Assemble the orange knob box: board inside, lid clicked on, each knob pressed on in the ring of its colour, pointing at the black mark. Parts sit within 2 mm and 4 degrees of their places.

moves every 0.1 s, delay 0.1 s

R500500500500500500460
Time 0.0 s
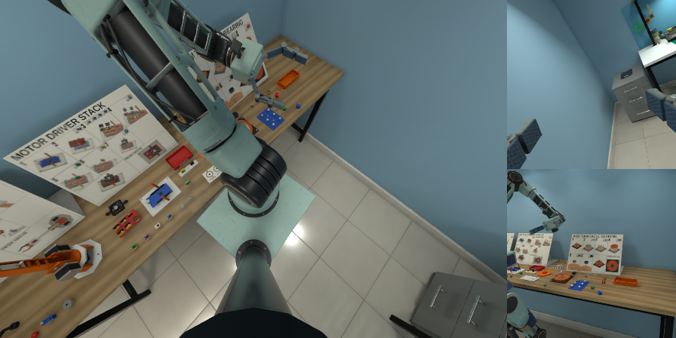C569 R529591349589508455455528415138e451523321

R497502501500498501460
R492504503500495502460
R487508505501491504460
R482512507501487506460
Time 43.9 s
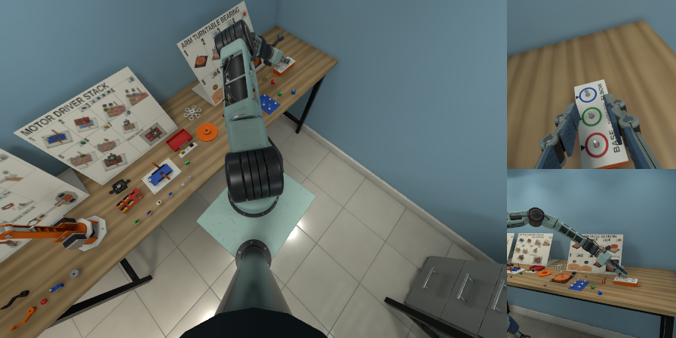C569 R542666480555560557572500430044e489578368

R496488494
R497494497
R499498499
hold
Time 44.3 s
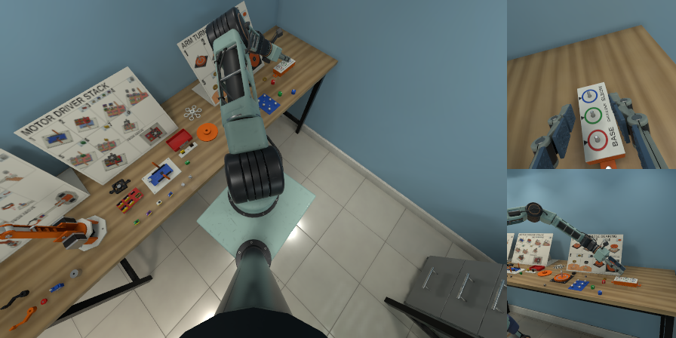C569 R540662478556560557572500430052e486571366

hold
R498501490
R497502479500501500500
R494502466
R493503457500502499500
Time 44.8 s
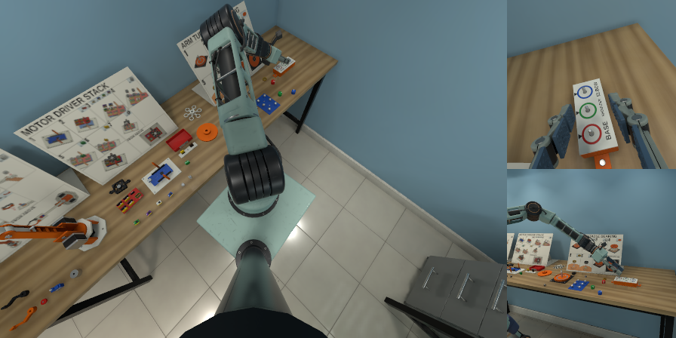C569 R539663473556561557571500430052e481569365

R493504451
R493505448500502500500
R493505446500503500500
R492504449500503499500
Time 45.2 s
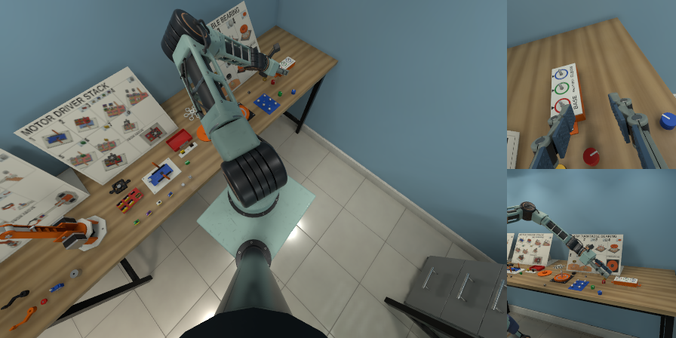C569 R536665452556560556570501429052e457570356

R493504452500503499500
R494504458
R496504468
R497504479
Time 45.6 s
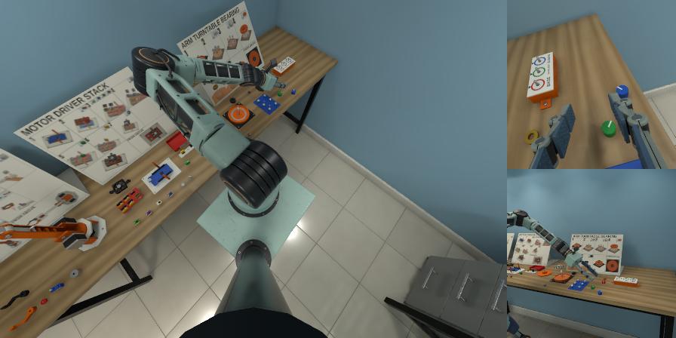C569 R533666432558560555568501427052e437580342

R499503489
hold
R500501500500501500500
hold
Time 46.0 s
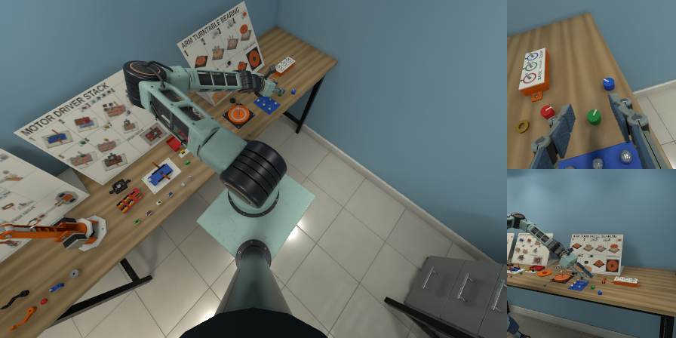C569 R532667426559560554568500426052e433583338

hold
R502508503499500500486
R503516506
R504522508500499500500
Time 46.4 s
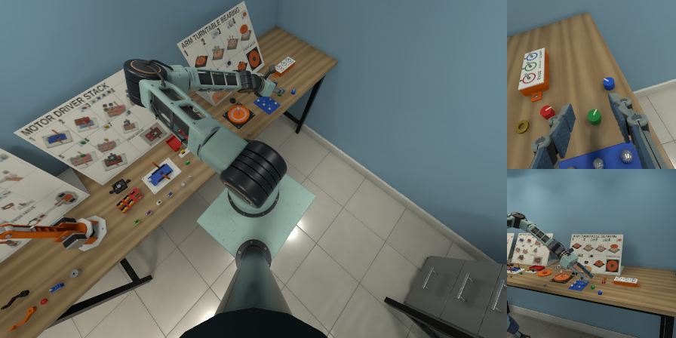C569 R533668426559560554567500426049e434583339

R503522507
R503518505
R502513503
R501507501
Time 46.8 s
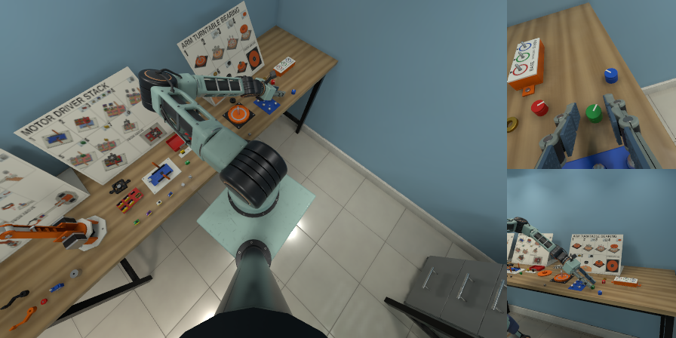C569 R534677429559560554568500426038e436591341

hold
hold
hold
R500500500500500500472
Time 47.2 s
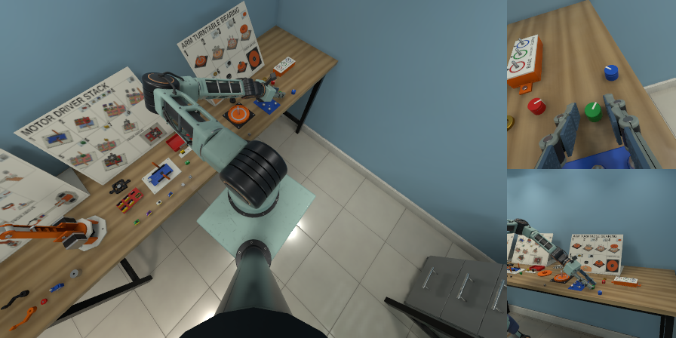C569 R535679429559560554568500426038e437593341

hold
hold
hold
hold
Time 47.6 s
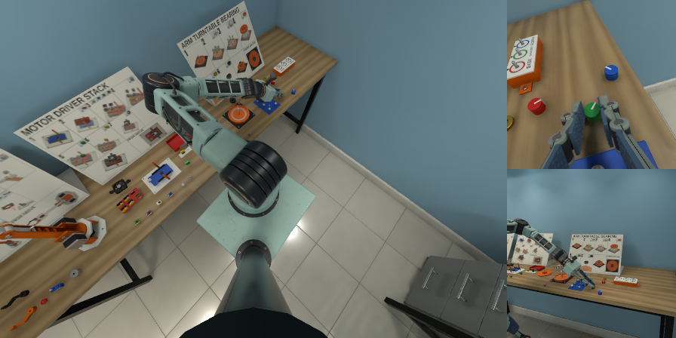C569 R535679429559560554568500426022e437593341

hold
R500496500
R499491499
R498485498
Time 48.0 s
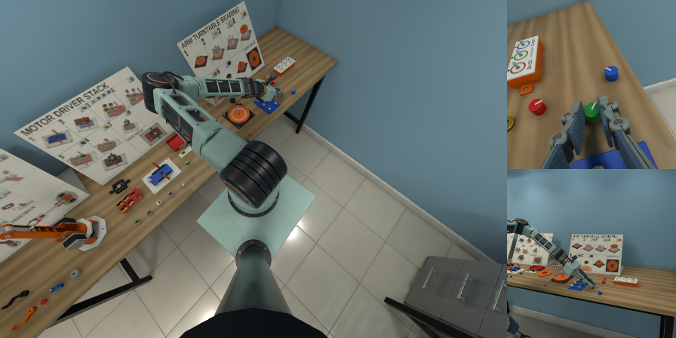C569 R534678429559560554568500427022e436593341

R497481497
R497482497
R498486498
R499492499
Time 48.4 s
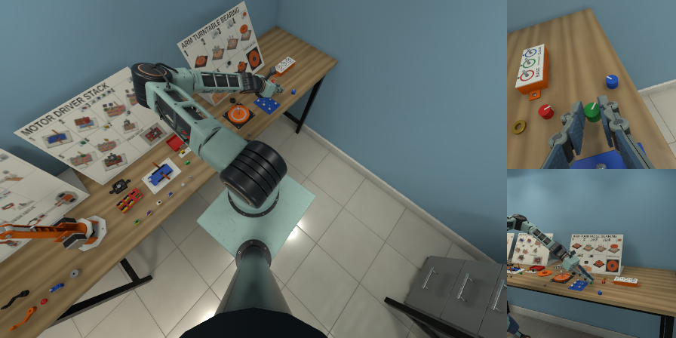C569 R533670428559560554568500427022e435586340

hold
hold
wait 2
B500497500
B499493500
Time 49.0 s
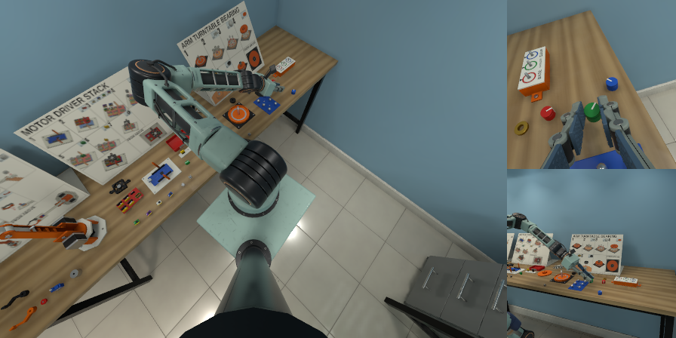C569 R533669428559560554568500427022e435583340

B499489500
B498485500
B498481500
B498478499
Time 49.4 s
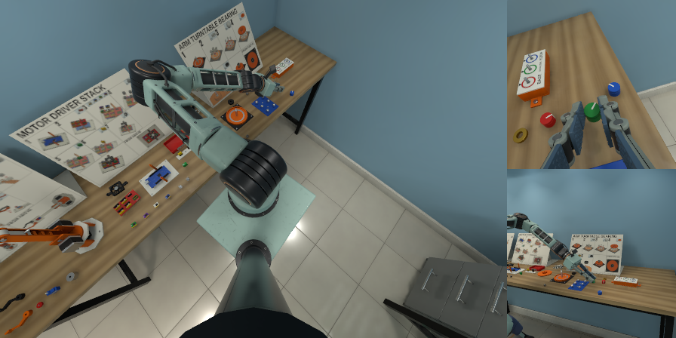C569 R533669428559560554568500427022e435584340

B498475499
B498473500
B497470500
B497468500
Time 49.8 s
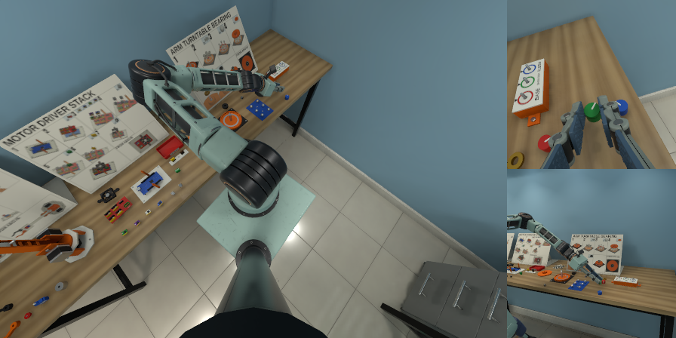C569 R533669428559560554568500427022e435584340

B497465499
B496464499
B496463500
B496463500
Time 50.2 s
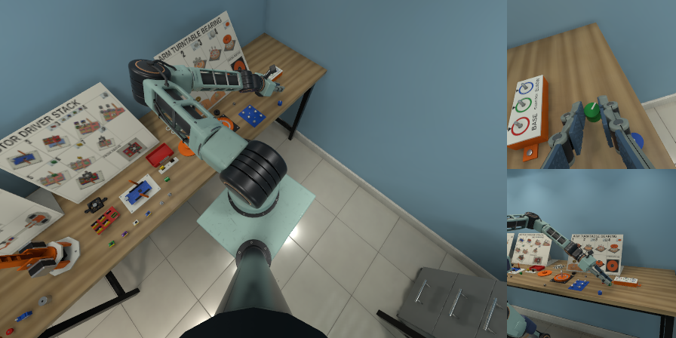C569 R533669428559560554568500427022e435583340

B497462499
B497462499
B496462500
B496463500
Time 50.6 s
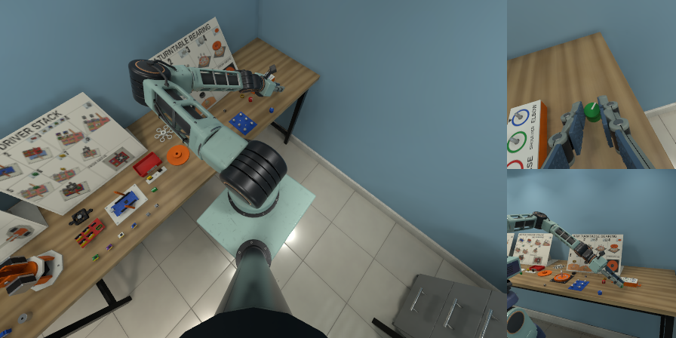C569 R533669428559560554568500427022e435584340

B497464499
B497465499
B497467500
B497469500
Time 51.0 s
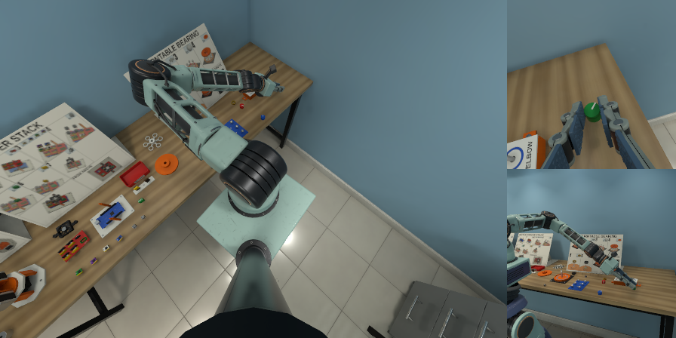C569 R533669428559560554568500427022e435583340

B497471500
B497473499
B498477499
B498481500
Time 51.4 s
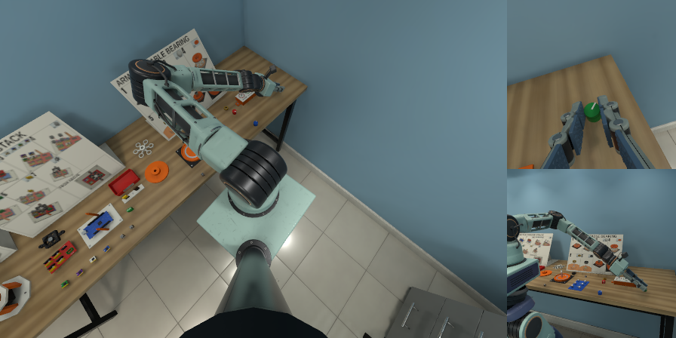C569 R533669428559560554568500427022e435583340

B499484500
B499487500
B499491500
B499495500
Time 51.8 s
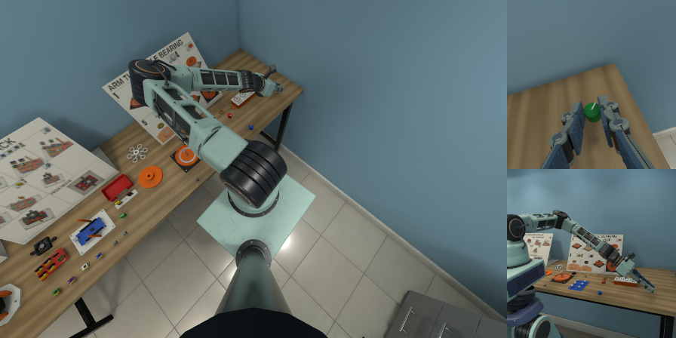C569 R533669428559560554568500427022e435583340

hold
hold
R496497499499497501500
R492494498498493502500
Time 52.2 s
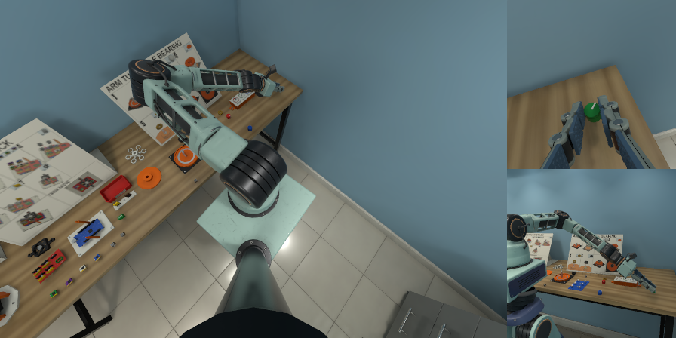C569 R533669428559560554568500427022e435584340

R487490496497490503500
R484489495495487504500
R485490496493487505500
R489492498491487506500
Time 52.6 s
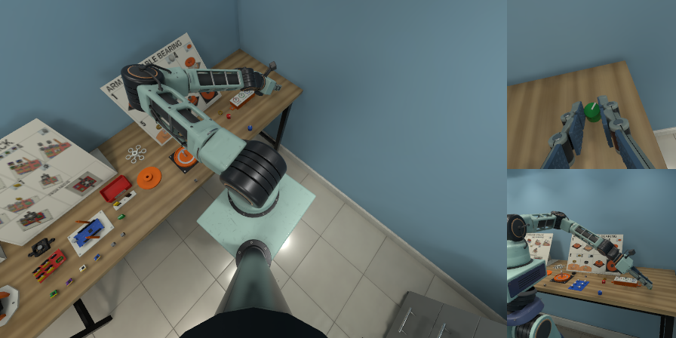C569 R528665427548565559578500437022e431584336

R492494499490488506500
R492496499489488507500e516474514
R492496499488489507500e519475515
R492497499488489506500e521476515
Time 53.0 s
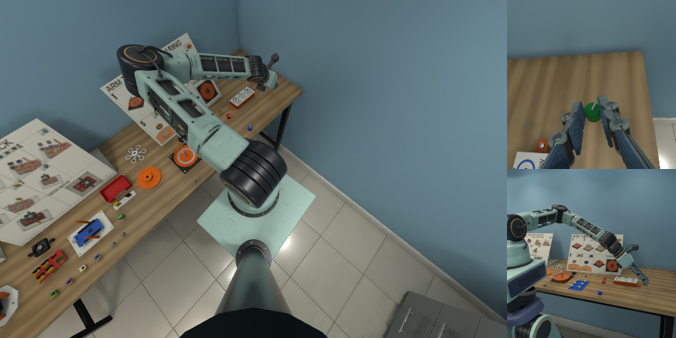C569 R523662426530577556588500453022e436574340

R492498498488488505500e518479512
R492498498488488504500
R492497499489487503500
R491498499490486503500
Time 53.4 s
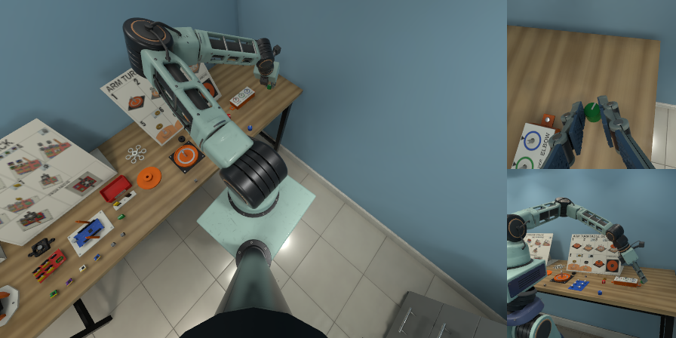C569 R519661426515588546595500470022e444565346

R490499499493485502500
R489499499496484501500
R488499500500483500500
R488499500502483500500e502498501
